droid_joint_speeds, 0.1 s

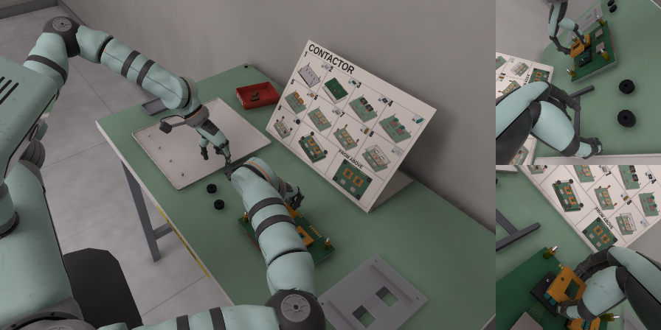R joints 91 42 -73 98 79 -90 101, 576 -37 928, 0 -1 -100, 99 11 0, 38, tips 13 13 105, 18 64 105, 4 64 105. L joints 115 77 -113 111 120 -33 -2, 513 184 943, 0 0 -100, -58 81 0, 33, tips 13 -8 105, 13 -71 106, 5 -37 62. Torso joints 199. Base. Camera 211 -488 1647, 36 61 -70, 86 -51 0

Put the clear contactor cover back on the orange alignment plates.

[-0.06, -0.13, -0.06, -0.06, -0.15, -0.02, 0.21, 0.72, 0.000, 0.000, 0.000, 0.000, 0.000, 0.000, 0.000, 0.000, 0.000, 0.00, 0.00, 0.00, 0.00, 0.00, 0.00, 0.00, 0.59, 0.000, 0.000, 0.000, 0.000, 0.000, 0.000, 0.000, 0.000, 0.000, 0.000, 0.000, 0.000, 0.00]
